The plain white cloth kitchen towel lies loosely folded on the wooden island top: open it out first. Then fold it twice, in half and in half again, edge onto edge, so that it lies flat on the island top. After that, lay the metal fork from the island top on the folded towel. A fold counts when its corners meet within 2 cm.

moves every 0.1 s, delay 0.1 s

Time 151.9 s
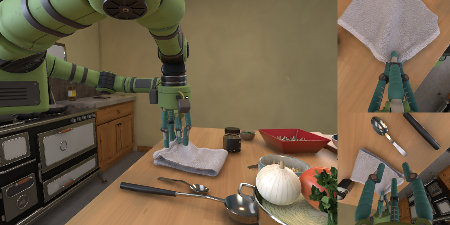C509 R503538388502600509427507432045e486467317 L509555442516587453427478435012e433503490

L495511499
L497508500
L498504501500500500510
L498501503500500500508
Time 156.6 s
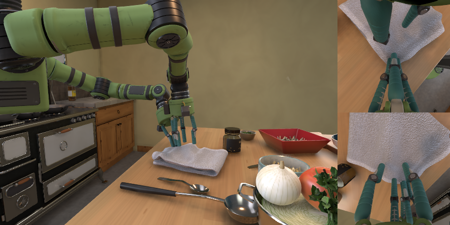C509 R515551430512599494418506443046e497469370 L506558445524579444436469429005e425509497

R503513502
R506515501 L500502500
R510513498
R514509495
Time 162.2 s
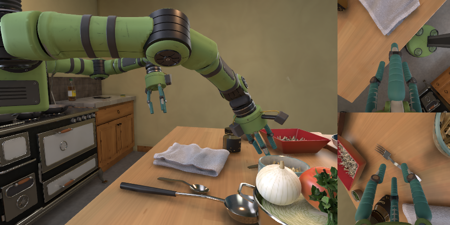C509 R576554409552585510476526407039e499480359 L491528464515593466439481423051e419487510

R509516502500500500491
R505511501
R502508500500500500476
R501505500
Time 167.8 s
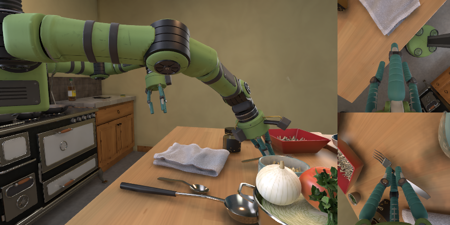C509 R577556410552585510476526406010e499482360 L491528464515593465439481423051e419487510

R491478498e500480490
hold
hold
hold
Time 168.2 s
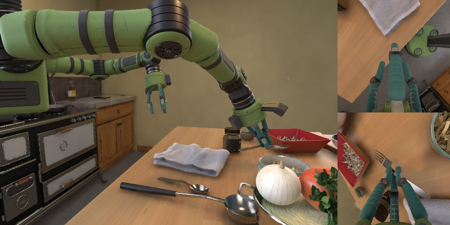C509 R574547409552585510476526406010e499475356 L491528464515593465439481423051e419487510

hold
hold
R490497502
R478495503500501500500
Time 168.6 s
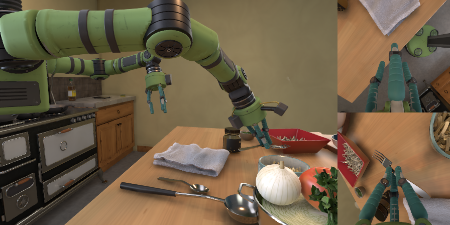C509 R574547409552585510476526406010e499475356 L491528464515593465439481423051e419487510

R463491505500502500500
R451489507500502500500
R444489509500502500500
R441491509500503500500
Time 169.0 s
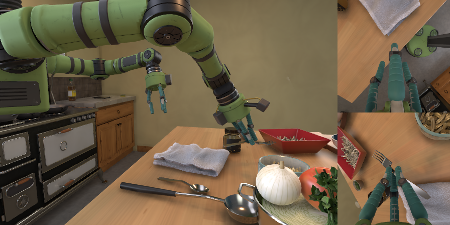C509 R561544411552585509475526407010e498470351 L491528464515593465439481423051e419487510

R441497510
R441503512500502500500
R442508513500502501500e500495509
R444511514500502501500
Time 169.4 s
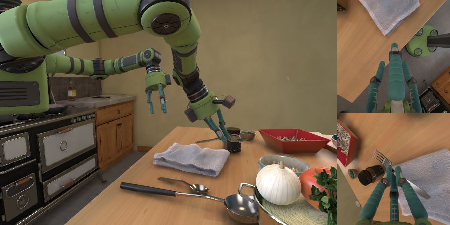C509 R540543415553585508472526408010e497466348 L491528464515593465439481423051e419487510

R450514512500502501500
R459516510500502500500
R473516507
R485515504e503514507
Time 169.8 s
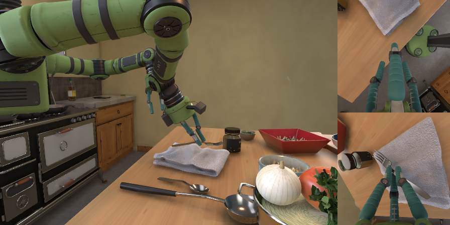C509 R523548419553585507470526408010e498467353 L491528464515593465439481423051e419487510

R493515502e502514504
R496515501e502516501
R498512501e501512502
R498508501e501509500
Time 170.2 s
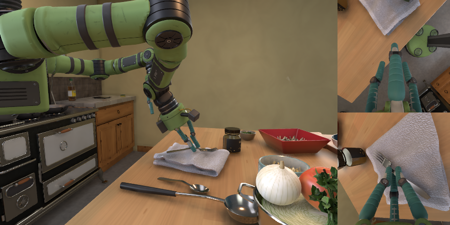C509 R520554420553585507470526408010e498471355 L491529464515593466439481423051e419487510

R499505500e501504499
hold
hold
hold
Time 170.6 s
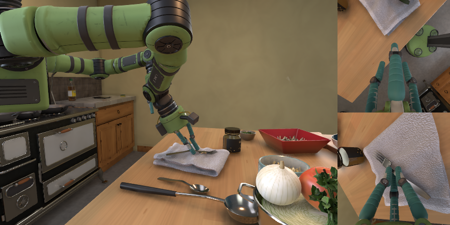C509 R520555420553585507470526408010e499474355 L491528464515593466439481423051e419486510

hold
hold
R500499500500500500506
R500499500500500500511
R500498500
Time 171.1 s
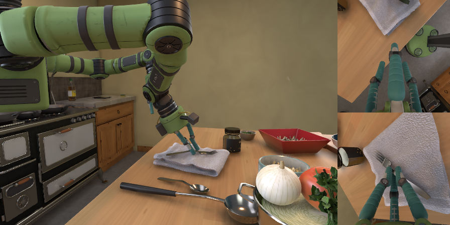C509 R520555420553585507470526408010e499474355 L491528464515593465439481423051e419486510

R500497500500500500514
R499495500
R498491500500500500508
R495482499
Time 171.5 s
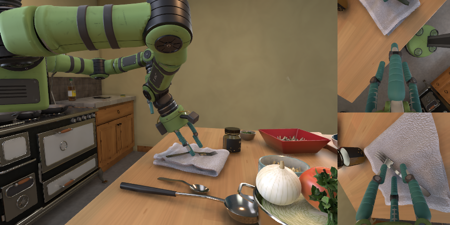C509 R520554420553585507470526408034e499473355 L491528464515593465439481423051e419486510

R492472497500501501505
R487468488501504505500
R484468478503507511504e494480470
R482471468505511516500
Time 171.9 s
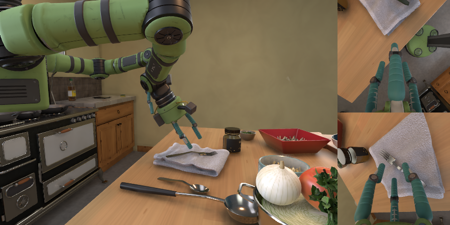C509 R517546419551586507468526409044e498469352 L491528464515593465439481423051e419486510

R481473461507514520505
R480475458507516522500
R480476458507516522500
R482480464506513519500
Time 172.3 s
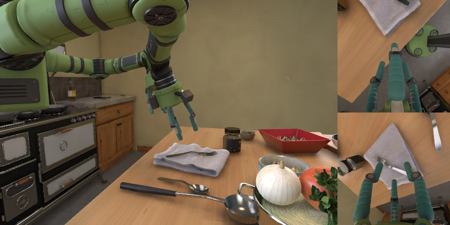C509 R511536406533594507449524417054e494464335 L491528464515593465439481423051e419486510

R486484473504510515500
R492491484502506509500
R497496493501503504503
hold
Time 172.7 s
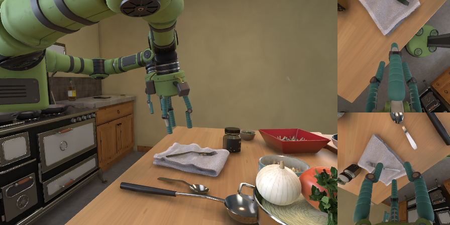C509 R505530396516598510435518426054e488465321 L491528464515593465439481423051e419486510

R500500500
hold
hold
hold
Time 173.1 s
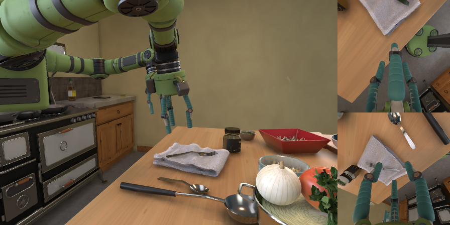C509 R505530395515598510434517427057e488465321 L491528464515593465439481423051e419486510

hold
hold
hold
hold
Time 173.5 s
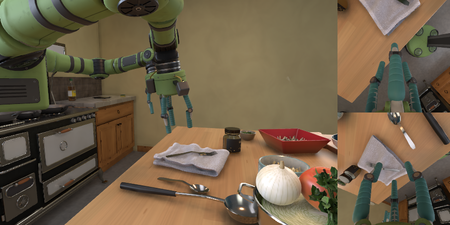C509 R505530395515598510434517427057e488465321 L491528464515593466439481423051e419486510

hold
hold
hold
hold
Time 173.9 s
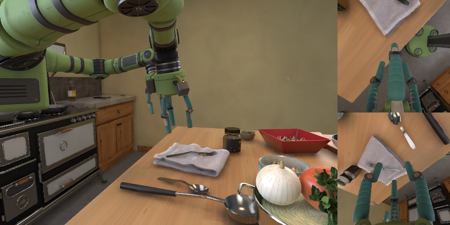C509 R505530395515598510434517427057e488465321 L491528464515593466439481423051e419486510

done
